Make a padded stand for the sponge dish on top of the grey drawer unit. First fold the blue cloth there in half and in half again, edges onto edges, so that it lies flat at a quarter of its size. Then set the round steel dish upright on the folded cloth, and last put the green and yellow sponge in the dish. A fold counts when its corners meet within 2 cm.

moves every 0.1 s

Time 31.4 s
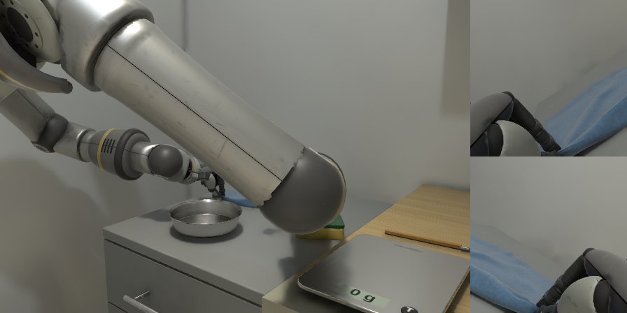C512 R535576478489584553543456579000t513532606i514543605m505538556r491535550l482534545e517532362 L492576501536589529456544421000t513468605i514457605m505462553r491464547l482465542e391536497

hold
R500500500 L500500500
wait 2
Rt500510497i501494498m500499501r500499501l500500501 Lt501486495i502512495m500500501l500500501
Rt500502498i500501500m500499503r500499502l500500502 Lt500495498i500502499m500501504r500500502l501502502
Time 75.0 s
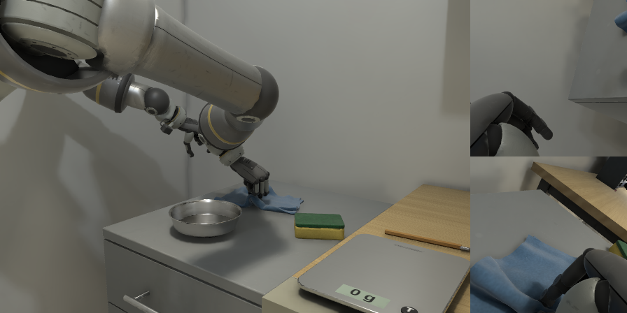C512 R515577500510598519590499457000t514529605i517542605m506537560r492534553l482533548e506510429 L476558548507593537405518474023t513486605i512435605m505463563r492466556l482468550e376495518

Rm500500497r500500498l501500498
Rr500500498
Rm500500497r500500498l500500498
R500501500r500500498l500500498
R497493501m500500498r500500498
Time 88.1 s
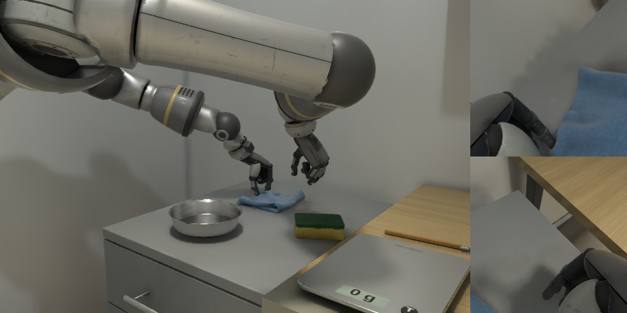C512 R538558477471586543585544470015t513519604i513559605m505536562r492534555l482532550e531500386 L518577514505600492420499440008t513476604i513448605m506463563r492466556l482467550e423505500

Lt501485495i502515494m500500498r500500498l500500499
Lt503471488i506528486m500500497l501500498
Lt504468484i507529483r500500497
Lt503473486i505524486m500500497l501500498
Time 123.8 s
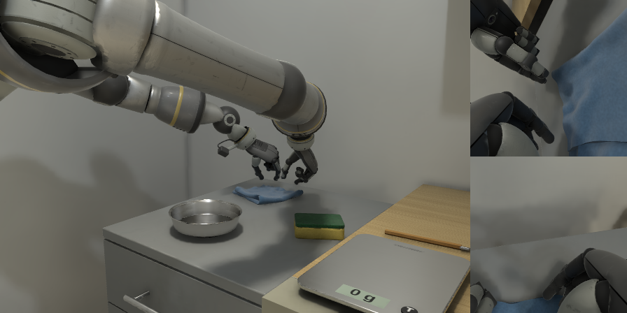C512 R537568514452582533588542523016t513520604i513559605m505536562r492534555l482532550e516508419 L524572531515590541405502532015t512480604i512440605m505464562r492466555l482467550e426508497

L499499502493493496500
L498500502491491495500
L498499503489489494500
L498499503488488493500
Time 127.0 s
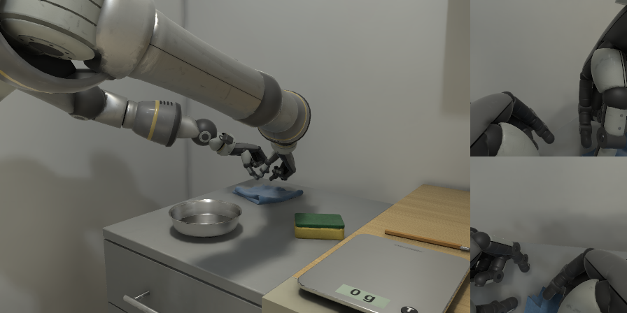C512 R523570526442578526574536557016t513520604i513559605m505536562r492534555l482532550e507511427 L519570535547588488427531439015t512480604i513441605m505464562r492466555l482467550e410517503

R506509503 L511508500
R505510503 L511509500
R503508501 L507508501
R501506500 L504506501e511497494
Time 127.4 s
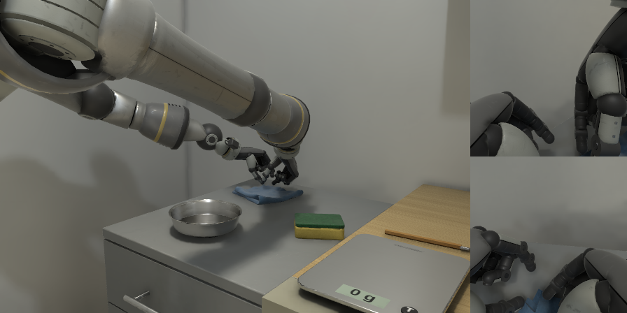C512 R525574527442578526574536557016t513520604i513559605m505536562r492534555l482532550e503512432 L523574535547588488427530439015t512480604i513441605m505464562r492466555l482467550e417517499

R501506500 L502506500e508498496
R500506501 L501506500
R499506500 L500507500
hold
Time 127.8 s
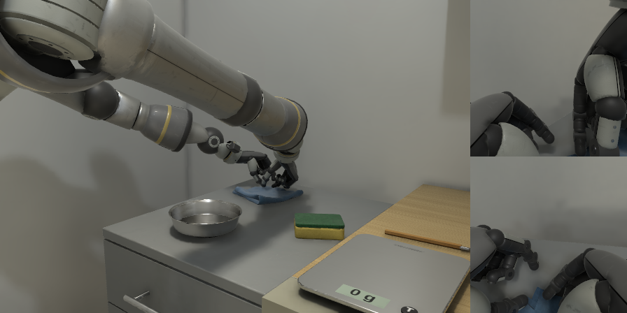C512 R525576527442578526574536557015t513520604i513559605m505536562r492534555l482532550e500512434 L524576535547588488427531439014t513480604i513441605m505464562r492466555l482467550e420517497

L500503500
hold
R500502501
Ri499501501 Lt499502501
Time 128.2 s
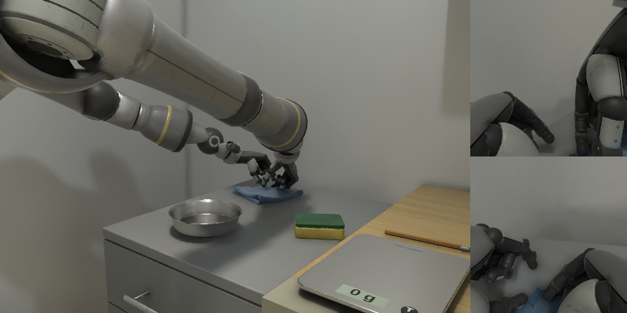C512 R525576527443578526574536557015t513520604i513558605m505536562r492534555l482532550e499512434 L524576535547588488427531439014t514479604i513441605m505464562r492466555l482467550e420517497

Lt498502501
Ri498502501
Lt498503501
R498502501
R497502501i499503500 Lt498504500
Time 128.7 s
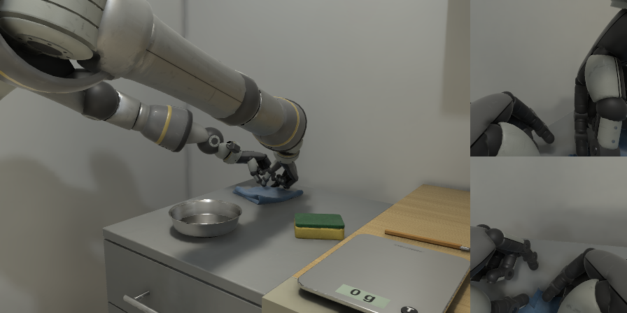C512 R525576527443578526574535557014t513520604i513557605m505536562r492534555l482532550e499512434 L524576535547588488427531439013t513479605i513441605m505464562r492466555l482467550e420517497

R497502501
R496502501i499504500 Lt497504500
R496502502i499504501
R496502502i499504501 Lt497504501
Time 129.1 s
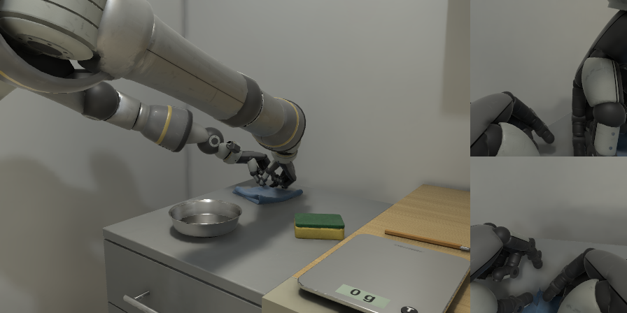C512 R523576527443578526574535557015t513520604i513557605m505536562r492534555l482532550e500512434 L524576535547588488427531439014t513479604i513441605m505464562r492466555l482467550e420517497

R495502502 Lt497505501
R496502501i499505500
hold
hold
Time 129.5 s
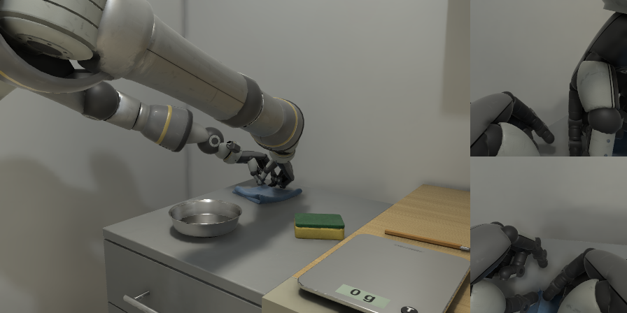C512 R522576528443578526574535557015t513520604i512558605m505536562r492534555l482532550e500512433 L524576535547588488427531439014t513480604i513441605m505464562r492466555l482467550e420517497

Ri499504501 Lt497505500
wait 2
R499499500 L500500500
R499496500i499505501 L500496500
R500493500 L499493500
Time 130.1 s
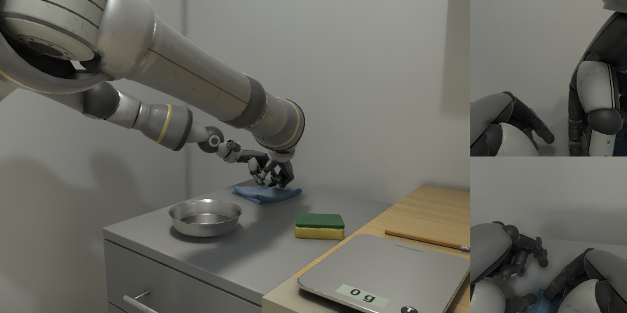C512 R522575528443578526574536557016t513520604i512561606m505536562r492534555l482532550e501513432 L524575535547588488427530439017t511482604i513441605m505464562r492466555l482467550e419516498

R500491500 L498491500
R502491497i501498499 L495491501t502498500
R504492494i501496499 L492492501t502497500
R505492492 L489493502t502496500e483497511
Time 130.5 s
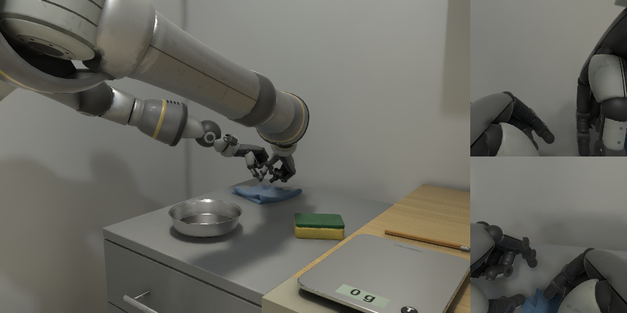C512 R523571526443578526574536557016t513520604i513560605m505536562r492534555l482532550e505511429 L521571536547588488427531439017t512482605i513441605m505464562r492466555l482467550e415515501

R504493492 L489494502e484497510
R503497495 L493496501e491499505
Le497500501
hold
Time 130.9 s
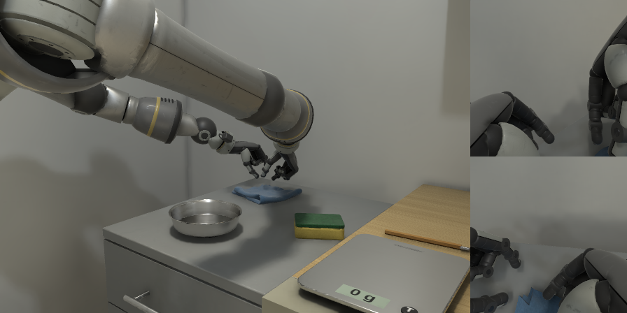C512 R524569525443578526574536557016t513519604i513560605m505536562r492534555l482532550e509511426 L519569537547588488427531439015t512480605i513441605m505464562r492466555l482467550e411514504

hold
R500500500
hold
hold
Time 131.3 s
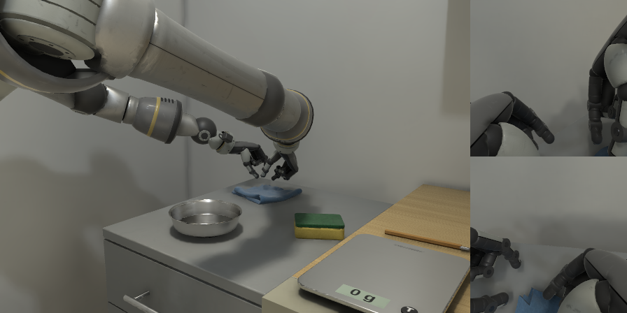C512 R524569525442578526574536557016t513519604i513560605m505536562r492534555l482532550e509511426 L519570537547588488427531439015t512480605i513441605m505464562r492466555l482467550e411514504

R500500499 L500502500
hold
hold
hold
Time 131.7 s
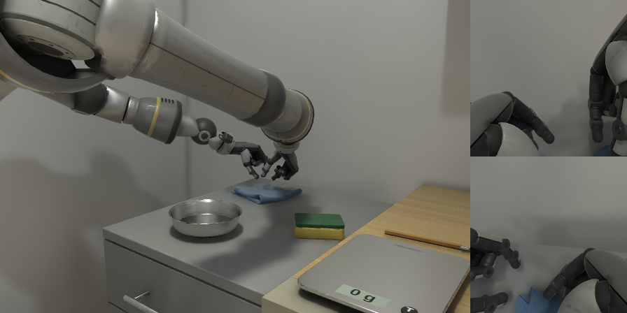C512 R524569524442578526574536557016t513519604i513560605m505536562r492534555l482532550e509511425 L519570537547588488427531439015t512480605i513441605m505464562r492466555l482467550e411514504

R500506504 L504505499
R501511506 L509510499
R500512505 L510511499
R501509502 L507508500
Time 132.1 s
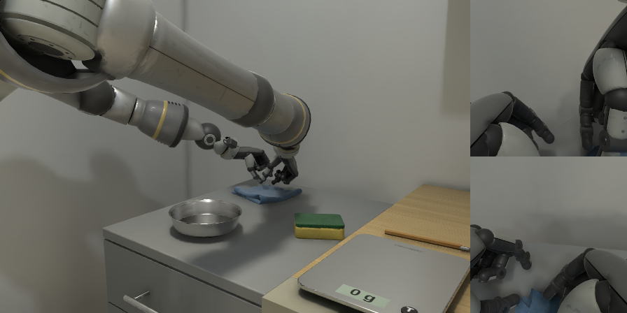C512 R524573526442578526574536557016t513519604i513560605m505536562r492534555l482532550e504512430 L522573536547588488427530439015t512480605i513441605m505464562r492466555l482467550e416514501

R500506501 L503506500
R500506500 L501507500
R500507500 L500508501
R500507500 L501507500
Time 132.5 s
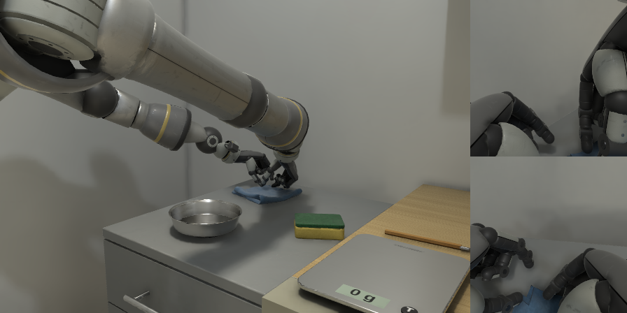C512 R524576526442578526574536557016t513519604i513559605m505536562r492534555l482532550e502512432 L523576536547588488427531439014t513480605i513441605m505464562r492466555l482467550e419516499

hold
Lt500501500
R499502501
R497501502 Lt499503500
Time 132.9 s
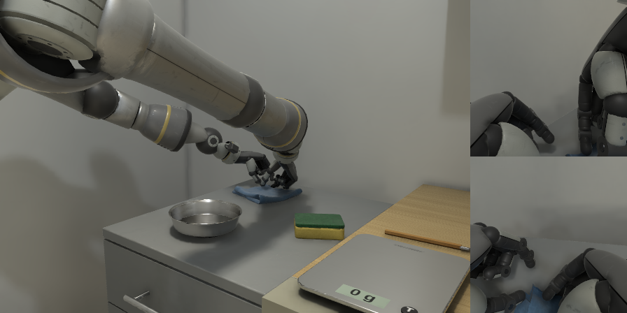C512 R524576527442578526574536557015t513519604i513558605m505536562r492534555l482532550e501512433 L523576536547588488427531439013t514478604i513441605m505464562r492466555l482467550e419516498

R496501502
R496501502 Lt498504500
R496501502i499501501 Lt498504501
R495501502 Lt498505501
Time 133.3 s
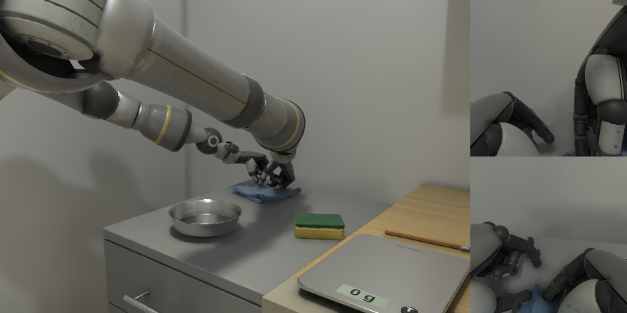C512 R522576527442578526574536557015t513519604i513558605m505536562r492534555l482532550e501513433 L523576536547588488427531439013t513478604i513441605m505464562r492466555l482467550e419516498

R495501502i499502501
R496502502 Lt498505501
Lt498505501
Ri499503500 Lt498506501
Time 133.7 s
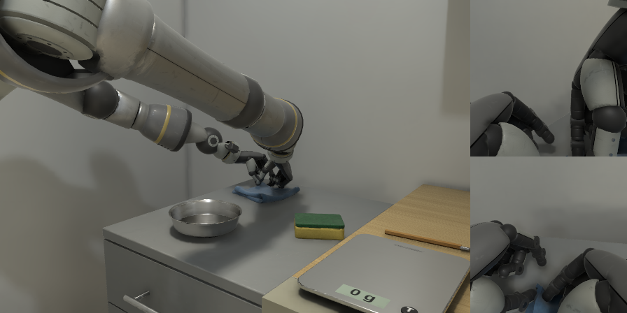C512 R521576528443578526574536557015t513520604i513557605m505536562r492534555l482532550e501513432 L523576536547588488427531439014t513479604i513441605m505464562r492466555l482467550e419516498

hold
Ri499504500
R499501500 Lt498506501
R499498500 L499500500
R500494500 L499496500t498507501
R500491501 L499493500
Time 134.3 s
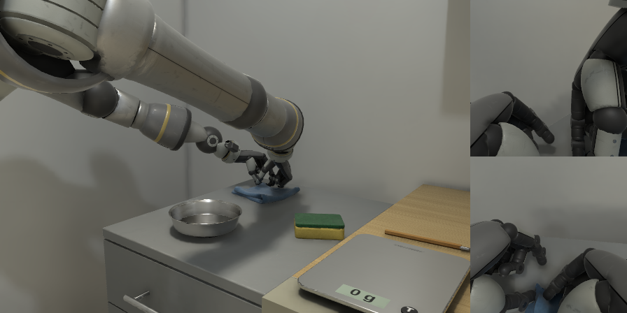C512 R521575528442578526574536557016t513520604i512560605m505536562r492534555l482532550e502513431 L523576536547588488427530439017t512482605i513441605m505464562r492466555l482467550e419515499

R501490500 L499491500
R501491498i500498500 L496490500t500498499
R502491496 L492492501t501495499
R504491493 L489493502
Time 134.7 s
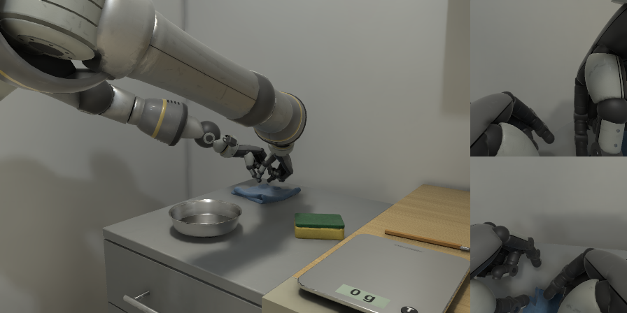C512 R521572528443578526574536557016t513520604i512560606m505536562r492534555l482532550e506511429 L522572537547588488427531439019t511484605i513441605m505464562r492466555l482467550e415514502

R506491491 L488492503
R504494493 L492495501
R501498497i500499500 L497499500
hold
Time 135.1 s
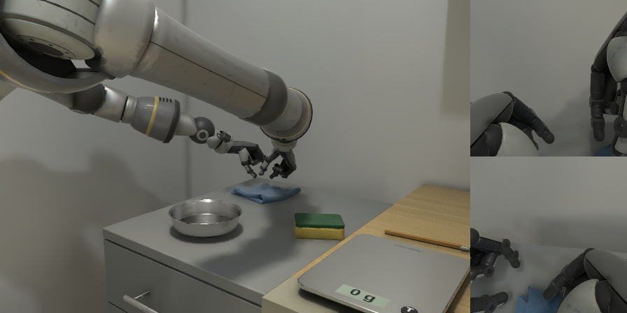C512 R523568525443578526574536557016t513520604i512559606m505536562r492534555l482532550e510511425 L518569537547588488427531439015t512481604i513441605m505464562r492466555l482467550e410514505

hold
R492501496501501502500
R482501491502502505500
R473503485502502508500
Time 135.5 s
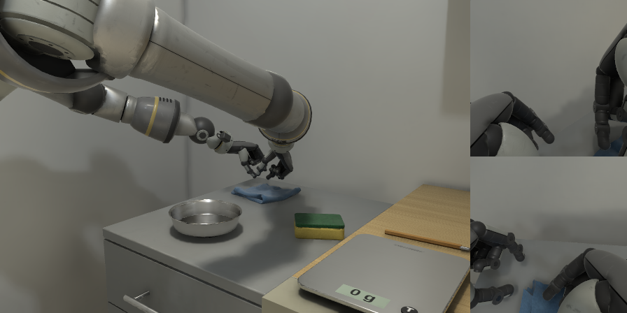C512 R520568524441576527574537557015t513520604i512559606m505536562r492534555l482532550e512512421 L518569537547588488427531439015t512481604i513441605m505464562r492466555l482467550e410514505

R469503483501502509500
R473502485501503508500
R480501490501502506500
R488503494501501504500 L504506498
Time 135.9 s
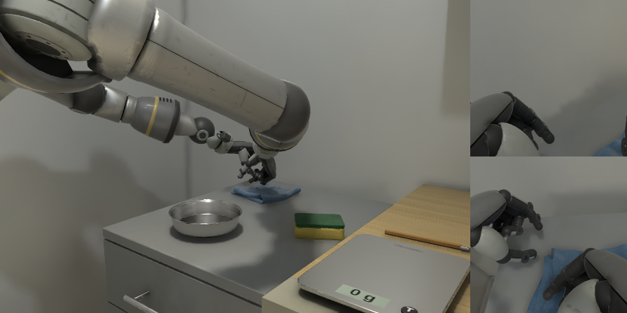C512 R508569517434568531571544555015t513520604i512559606m505536562r492534555l482532550e517515412 L518569537547588488427531439015t512481604i513441605m505464562r492466555l482467550e410514505

R493505496 L507511497
R496507497 L507512497
R497507499 L505510498
R498508499 L502508499
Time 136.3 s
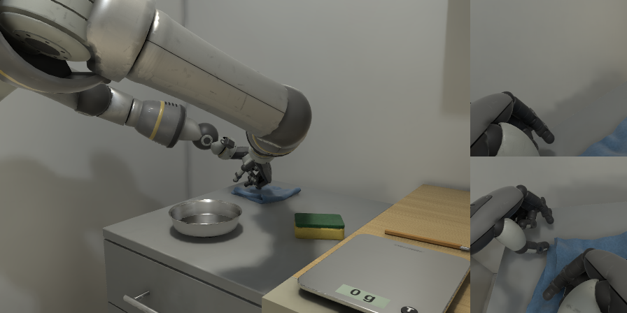C512 R505571516433567532570545555015t513520604i512559606m505536562r492534555l482532550e517517411 L520574536547588488427531439015t512481604i513441605m505464562r492466555l482467550e414515502

R499509499 L501507499
R499509499 L500507501e505498498
R499508500 L500507500e506497498
R500505500 L500504500
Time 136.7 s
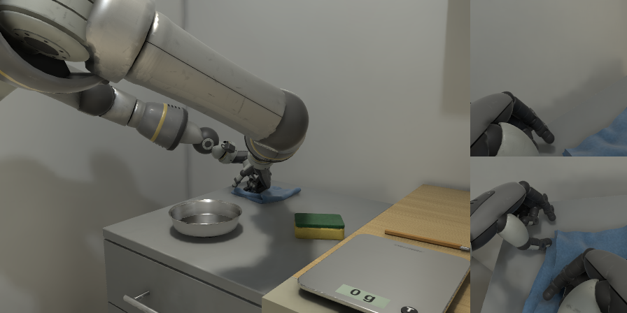C512 R505574515433567532570545555015t513520604i512559606m505536562r492534555l482532550e516519411 L521576536547588488427531439015t513480604i513441605m505464562r492466555l482467550e417514501

hold
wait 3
Lt498502501
R501501501
Lt498503501
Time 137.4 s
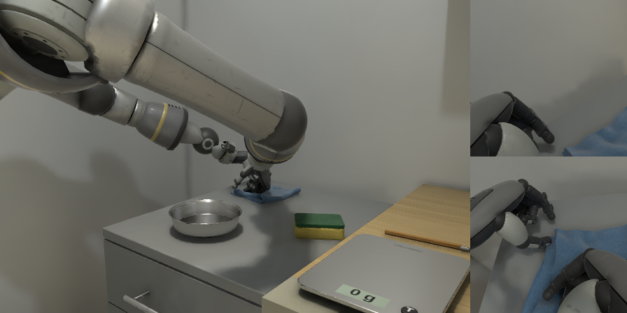C512 R505575515433567532570545555015t513520604i513558605m505536562r492534555l482532550e515519411 L520576536547588488427531439013t514479604i513441605m505464562r492466555l482467550e417514501

hold
hold
L501504501t497504500
Ri500501499 L502504502
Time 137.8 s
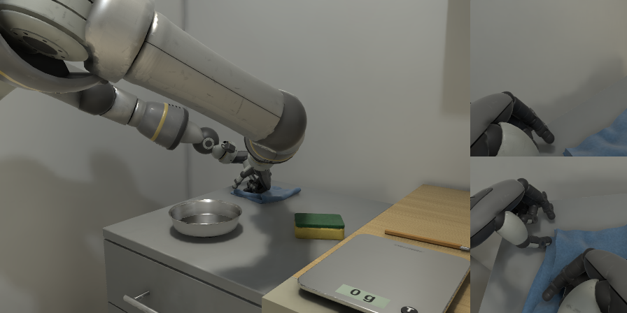C512 R505575516433567532570545555015t513520604i513558605m505536562r492534555l482532550e515519411 L521576536547588488427531439015t513480605i513441605m505464562r492466555l482467550e417514501

L502504502
L502504502
Ri500501500 L502504502
L502504503t496501500
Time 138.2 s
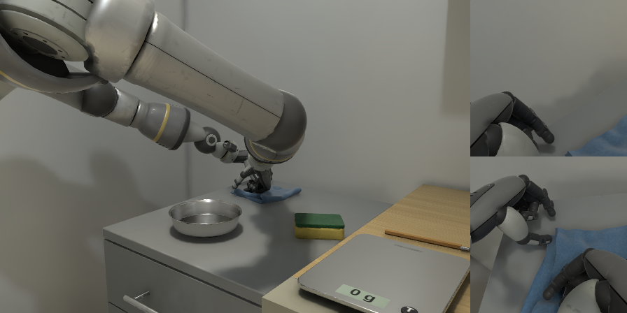C512 R505575515433567532570545555015t513520604i513559605m505536562r492534555l482532550e515519411 L522576537547588488427530439016t514482604i513441605m505464562r492466555l482467550e419515499

Ri499501501 L502504503
hold
L501504502
L501504503t495500500
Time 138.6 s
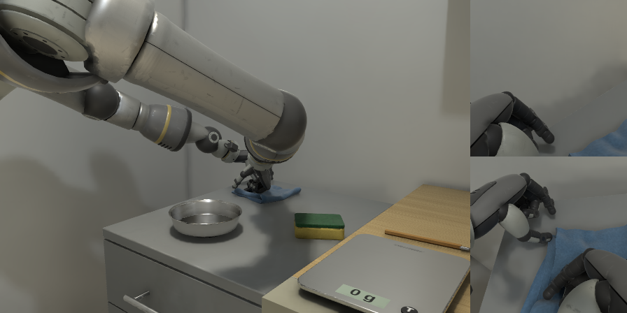C512 R505575516433567532570545555016t513520604i513560605m505536562r492534555l482532550e515519411 L522576538547588488427530439017t514482604i513441605m505464562r492466555l482467550e420517497

Lt495499500
L500505501t495498500
Ri500499500
Lt495497500
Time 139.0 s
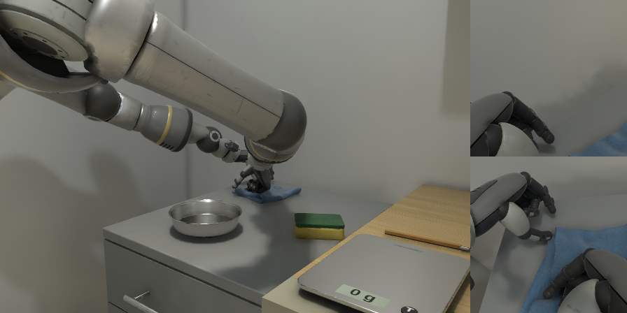C512 R505575515433567532570545555016t513520604i513559605m505536562r492534555l482532550e515519411 L523576539547588488427530439016t513481605i513441605m505464562r492466555l482467550e421517496

R500502500
R499501499i499499500 Lt495498500
R498501498
R498501498
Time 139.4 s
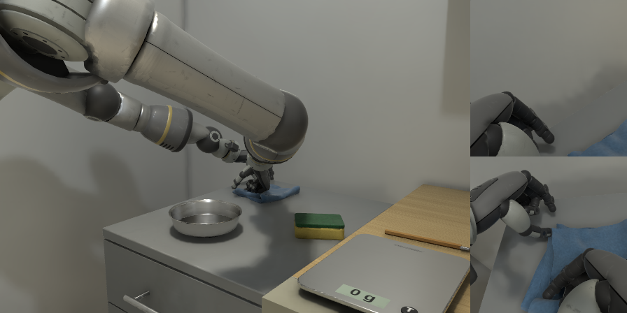C512 R504575515433567532571545555015t513520604i512559605m505536562r492534555l482532550e516519410 L523576539547588488427530439014t513479605i513441605m505464562r492466555l482467550e421517496

R498502498
R498502498 Lt494500499
R498501498 L499504500
R498501498
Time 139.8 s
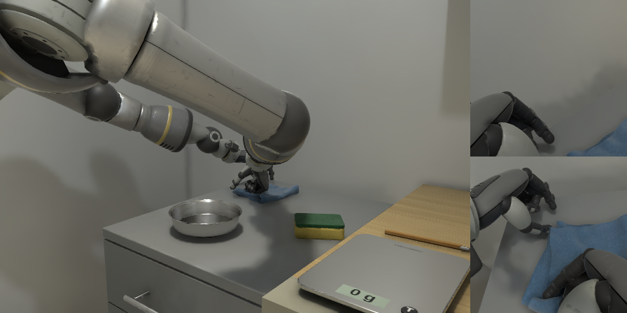C512 R504575514433567532570545555015t513520604i512558605m505536562r492534555l482532550e516519409 L523576538547588488427530439013t512479604i513441605m505464562r492466555l482467550e421517496

R498502499 Lt495501499
hold
R499501500 Lt496502500
hold
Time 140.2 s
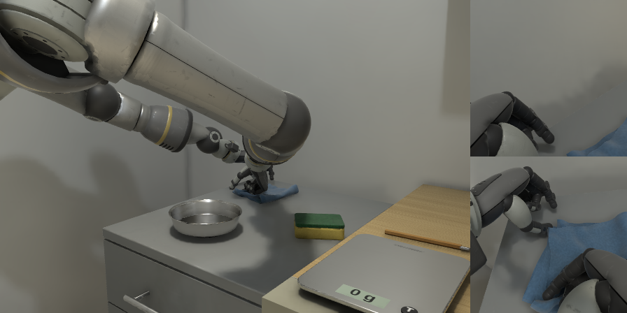C512 R503575513433567532570545555015t513520604i512558605m505536562r492534555l482532550e516519409 L523576539547588488427531439013t512479604i513441605m505464562r492466555l482467550e421517496

Ri500501500 Lt496503501
Lt497503501
R500497500
R500493500
R501491501 Lt497504500
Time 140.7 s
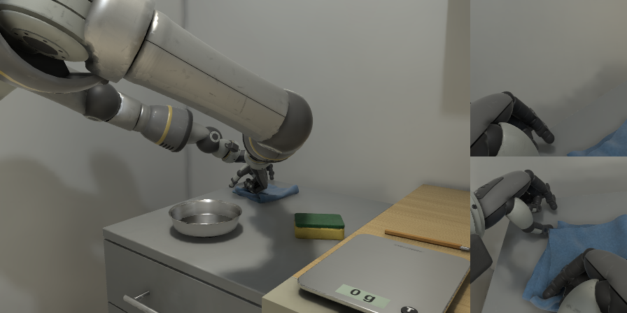C512 R503574513433567532570545555015t513520604i513559605m505536562r492534555l482532550e517518408 L523576539547588488427531439014t512479604i513441605m505464562r492466555l482467550e421517496

R501490501
R501490500 L499502500
R502491499 L498499500
R505492498 L497497502
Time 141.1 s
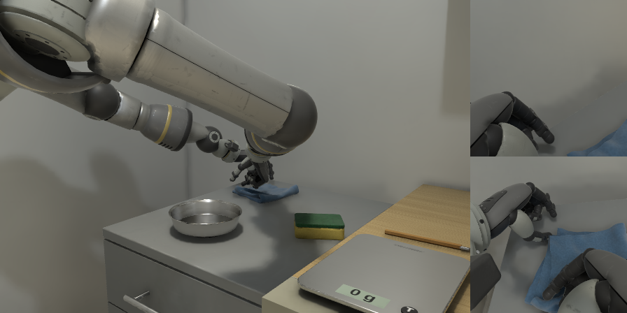C512 R504569513433567532570545555015t513520604i513559605m505536562r492534555l482532550e518517408 L522576539547588488427530439015t510481604i513441605m505464562r492466555l482467550e420517497

R510492496 L497494504t499503501
R517492492 L496490504t501501500
R521492490 L493488506t503498500
R519493492 L490488505
